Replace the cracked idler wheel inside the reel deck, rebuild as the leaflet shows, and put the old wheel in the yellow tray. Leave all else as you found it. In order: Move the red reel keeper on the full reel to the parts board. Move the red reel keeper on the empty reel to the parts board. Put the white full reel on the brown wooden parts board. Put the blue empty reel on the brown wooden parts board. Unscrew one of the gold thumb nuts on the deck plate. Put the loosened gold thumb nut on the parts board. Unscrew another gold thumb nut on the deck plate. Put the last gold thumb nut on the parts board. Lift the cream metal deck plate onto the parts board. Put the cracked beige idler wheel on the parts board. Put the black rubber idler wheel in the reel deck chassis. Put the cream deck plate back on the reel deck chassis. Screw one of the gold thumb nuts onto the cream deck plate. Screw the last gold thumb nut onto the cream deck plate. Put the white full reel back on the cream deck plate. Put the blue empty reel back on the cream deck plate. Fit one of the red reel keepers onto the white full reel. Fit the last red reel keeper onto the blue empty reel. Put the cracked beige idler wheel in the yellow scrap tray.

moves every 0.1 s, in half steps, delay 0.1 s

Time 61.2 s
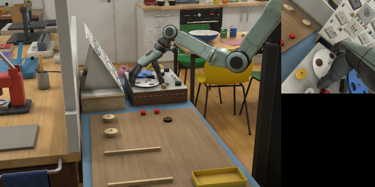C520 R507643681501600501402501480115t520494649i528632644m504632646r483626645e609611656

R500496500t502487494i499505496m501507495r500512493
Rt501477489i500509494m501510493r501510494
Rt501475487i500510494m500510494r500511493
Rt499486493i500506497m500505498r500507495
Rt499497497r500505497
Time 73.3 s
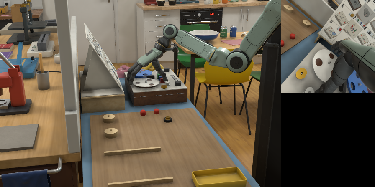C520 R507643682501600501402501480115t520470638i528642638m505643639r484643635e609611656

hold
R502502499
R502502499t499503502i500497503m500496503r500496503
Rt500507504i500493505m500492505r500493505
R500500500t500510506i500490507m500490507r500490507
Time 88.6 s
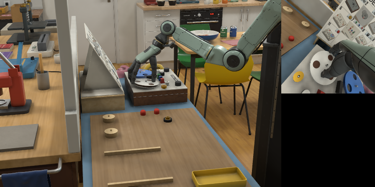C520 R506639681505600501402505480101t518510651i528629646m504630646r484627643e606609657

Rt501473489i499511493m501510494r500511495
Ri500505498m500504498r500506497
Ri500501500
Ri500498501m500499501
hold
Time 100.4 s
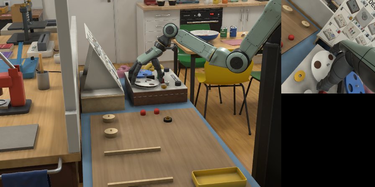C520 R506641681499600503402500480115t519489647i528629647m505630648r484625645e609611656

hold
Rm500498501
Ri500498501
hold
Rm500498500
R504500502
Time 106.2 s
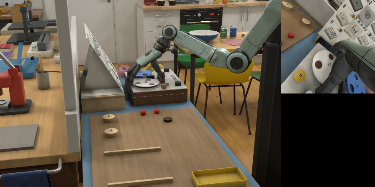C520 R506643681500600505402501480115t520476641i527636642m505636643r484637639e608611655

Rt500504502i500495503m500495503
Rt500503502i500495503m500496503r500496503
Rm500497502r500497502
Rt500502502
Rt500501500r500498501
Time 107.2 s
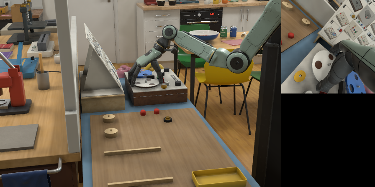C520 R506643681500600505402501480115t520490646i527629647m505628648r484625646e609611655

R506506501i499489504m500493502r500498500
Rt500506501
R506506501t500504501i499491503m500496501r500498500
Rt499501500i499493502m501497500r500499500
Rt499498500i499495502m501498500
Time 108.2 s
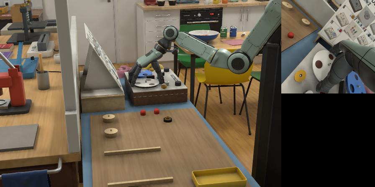C520 R506644681497600505402498480115t519486645i527629648m506627648r484623645e610612654

Rt500499500i500497501m499500500r500504500
Rt500506501i500494502m500498500r500499500
R503506500t500515502i499489503m500495501
R502504499t501525504i499483505m500492502
R502504499t501527504i499481505m500491502
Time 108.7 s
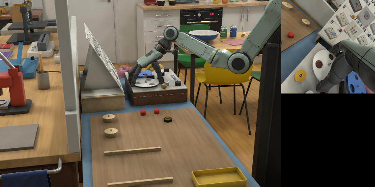C520 R505643681498600505402499480115t519488646i528628648m505627648r484624645e610612655

Ri499481505m500490502r500499500
R501504502t500526503i499480505m501490501r500498500
hold
Rm501490501r500495501
hold
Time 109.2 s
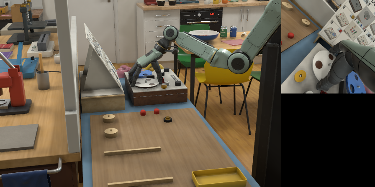C520 R505643681498600505402499480115t520490647i528627648m505626649r484622645e610612655

R503504500500500500500i498480505r500497501
hold
hold
R500500500t499526503i498479505r501495501
R500494500
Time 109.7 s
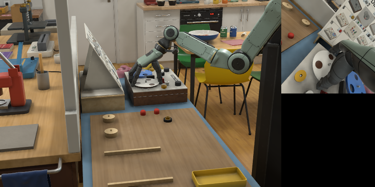C520 R506643681498600505402499480115t520490648i528627648m505627649r483622645e610612655

R500490500
R500488500
R501490502
hold
Rt498526503
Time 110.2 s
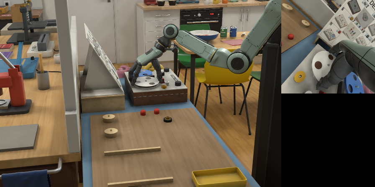C520 R506641681498600505402499480115t520489647i528626649m505626649r484622645e609611655

hold
hold
R501496502
R501494502497500500500
R501494502
R501494502497500500500t497526503m502490501
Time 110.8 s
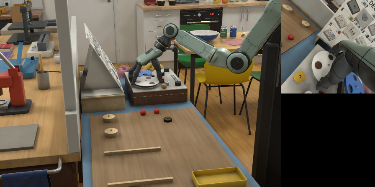C520 R505641681498600503402499479115t520489647i528626649m505626649r484622645e609611655

R501494502497500500500
R501494502497500500500
R501494502497500500500
R500494503497500500500
R501494502497500500500
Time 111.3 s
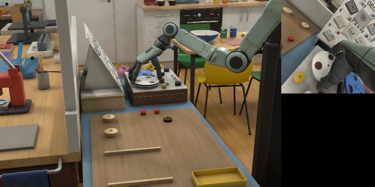C520 R505639681499600501402499479115t519489647i528626649m506626649r484622645e608610656

R501494502497500500500
R501494502497500500500
R501494502497500500500
hold
hold
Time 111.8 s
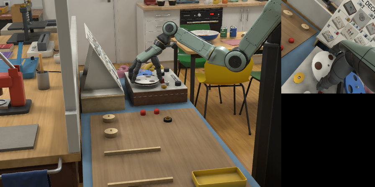C520 R505638681499600498402499479115t519489647i528626649m506626649r484622645e607610657

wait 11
Ri497482504r501494501
hold
hold
hold
hold
R501506502
R500514500
R500518500
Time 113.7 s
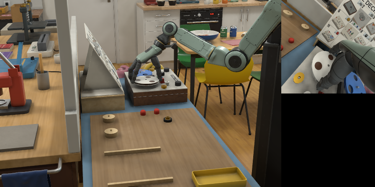C520 R505640681499600498402499479115t519489647i528625649m506626649r484621645e608610657

R500518500
R502510499
hold
hold
R502500499503500500500t499520503i498486504m501493501r500496501
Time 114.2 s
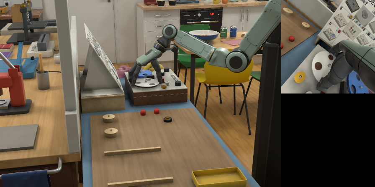C520 R505642681499600498402499479115t519489647i528625649m506625649r484621645e608610656

R502502499507500500500t499512502i498491502m500496500r500497501
R502500499506500501500t500504501i499497501m500498500r500499500
Rt500499500i500499500m501500500r501500500
Ri501500500m501500500
Ri500500499m500501500r500501500
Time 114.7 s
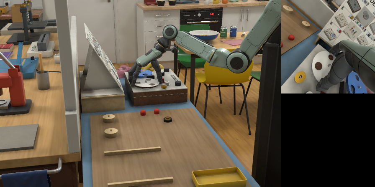C520 R505642680499600501402499479115t519487647i528627648m506627649r484622645e609611656

Rt500500501i500501499r500501500
Rt500498499i499503498m500503498r500503500
Rt500495498i499506497m500505497r500507498
Rt500497498
Rt501499499i500502499m500501499
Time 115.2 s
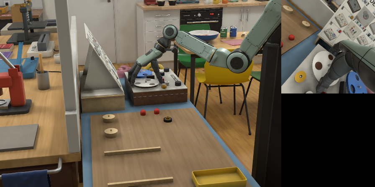C520 R506642680499600501402499479115t519482645i527632645m505632647r484629644e609611656

R500502500i500499501m500498501
R500506500t500501501i500497502
R503512500
Ri500497501
Rm500499501
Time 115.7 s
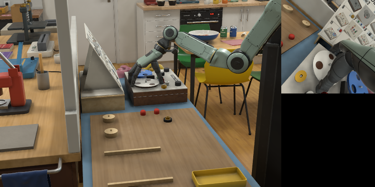C520 R506644681498600501402499479115t519483646i527630647m506630647r484630643e609611655

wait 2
R500502500t500505502i500501500m500496502r500497502
Rt500508503m500493502r500494502
R500502500t500511503m500490502r500491502
Rt500504501m500487501r500489501
Rt500504501i500495501m500498500r500499500
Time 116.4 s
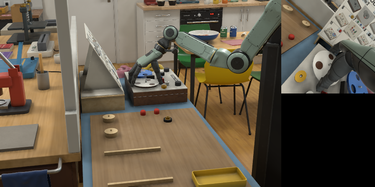C520 R505643681498600501402498479115t519488648i527630647m506627649r484623645e609611655

Rt500515504i500490503m500497501r500500501
Rt500526505i500486504m500495501r500501500
Rt500527505m500493501r500497501
R499504498i499486504m500491501
R499498498
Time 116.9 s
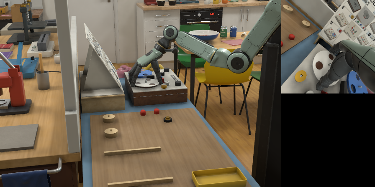C520 R506643681498600501402499479115t520490648i528627648m505627649r484623646e609611655

R500494500
R498494501t499525504
hold
hold
hold
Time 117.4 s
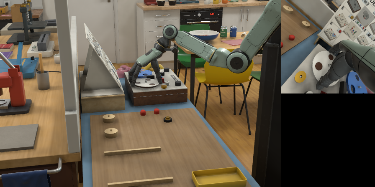C520 R506642680499600501402499479115t520490649i528626648m505626649r484623646e609611656

R500492500
R500488500
R500486500t497524504i498486504m501490502r501496501
R503492500t500523502i499484504m500489501r500498500
R506496501
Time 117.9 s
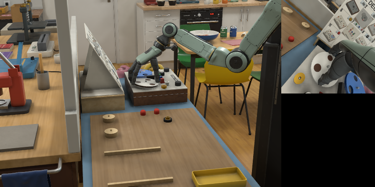C520 R505639680499600502402499479094t518509652i528621650m505623650r484620647e607610656

hold
Rt501505499r500499500
Rt501503499i499493501m501496500
hold
R497502500501500504500r500499500
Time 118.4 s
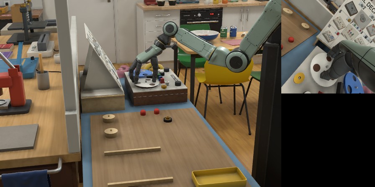C520 R505638680498600501402499479074t520520651i527609653m505618650r484619646e608610656

R496500501500500507500t500501500i500498500m500495500
R497500500499500506500t500489500i500507498m500504499r500505498
R497500500t498470496i500523493m500518495r500515494
Rt497459491i500530489m500525492r500519492
Rt501464488i500523490m500519493r500515493
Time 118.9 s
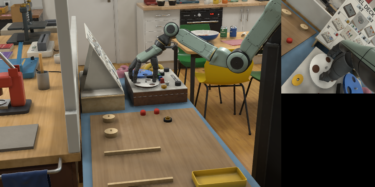C520 R504638680495600501402495479104t519501650i527622649m505625647r484629642e609611656

Rt500479491
Rt501492495
Rt500499499
hold
hold
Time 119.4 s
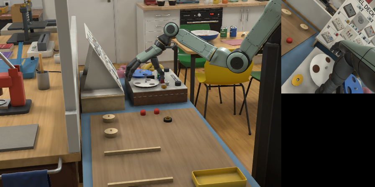C520 R504638680494600501402495479115t520474640i527638641m505639642r484640637e609611656

hold
hold
R500502500
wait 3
R500508500
R498518501
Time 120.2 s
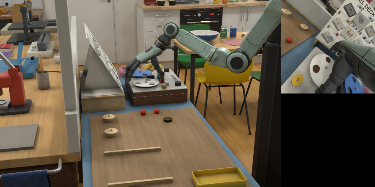C520 R504639680494600501402495479115t520474640i527639641m505639642r484640637e609611656

R498522501
R500520500
R500512500501500502500
hold
hold
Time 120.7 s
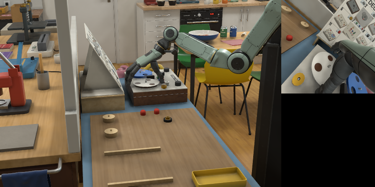C520 R504643680494600502402494479115t520474640i527639641m505639642r484640637e610612655

Rt500502501i500498501m500498501r500499501
Rt500505503i500495504m500494504r500495504
Rt500508505i500492505m500491505r500492506
Rt500510506i500490506m500490506r500490506
Ri500489505m500490504r500489505
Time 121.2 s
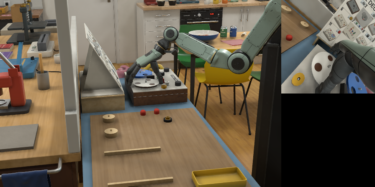C520 R504643680494600502402494479115t519480644i527631646m505630647r484632643e610612655

Rt500498499i500489504m500489503r500489503
Rt500493495i500489502m500489501r500489501
Ri500492501m500490500r500489500
Rt500499498i500499500m500501500r500494500
Rt500516506i500495502m500499501
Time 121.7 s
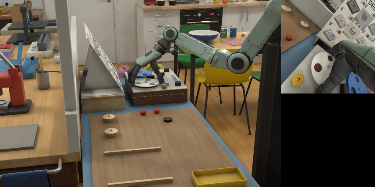C520 R503643680494600502402494479115t520475641i527618650m505618650r484615645e610612655

Rt500528509i500488503m500495501
Rt501533507i500482503m500491500
Rt500530505i499481502m500490500r500495500
R499500498i499480502
R499496498t499528504m501489500r500493501
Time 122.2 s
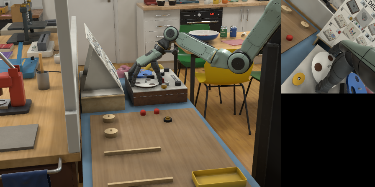C520 R504643680494600502402495479115t521484646i528619650m505619650r483616645e610612655

R499490498t498528504r501493501
R500490500
hold
hold
Rt497527504i498480503
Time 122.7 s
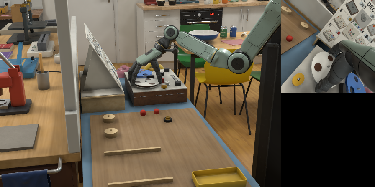C520 R504642680494600502402494479115t521484646i528619650m505619650r483615645e610612655

R497498500
R497492500499500498500
R497488500500500497500t496527503
R500488500502500496500t496527504i499477500m501484499
R506492501t502527504i499477499m500485499r500497500
